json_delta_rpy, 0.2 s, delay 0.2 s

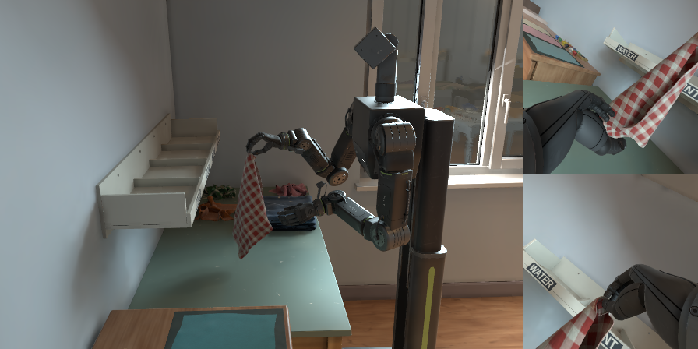R 494 -88 434, 77 28 -57, 54 19 82, 0, tips 14 36 102, 17 49 104, 3 48 104, -10 45 102, -23 46 92. L 382 -80 206, 84 -48 -26, -49 -87 0, 39, tips 13 -14 105, 18 -65 105, 4 -66 105, -10 -66 102, -23 -68 92. Base. Camera 453 1501 867, 0 -95 -31, -100 0 -2

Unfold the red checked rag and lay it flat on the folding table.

{"left": {"position": {"x": 7.1, "y": -4.0, "z": 13.2}, "rotation": {"roll": 0.1, "pitch": -0.1, "yaw": -1.0}, "grip": 0.49}}
